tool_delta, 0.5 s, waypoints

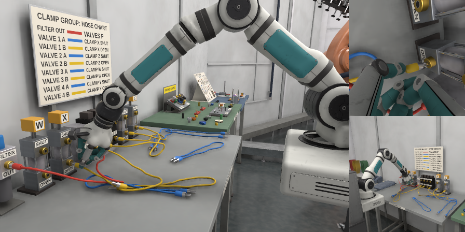R -289 330 798, -47 87 11, -4 -15 99, 23, tips 0 -16 147, -20 7 93, 16 21 146, -10 13 147, 12 4 124. Base. Camera 393, 0 22 98, 100 -1 0

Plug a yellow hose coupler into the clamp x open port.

R496495507495502507499t500500499i500500501m500500500r500500500l500500500 B500500500
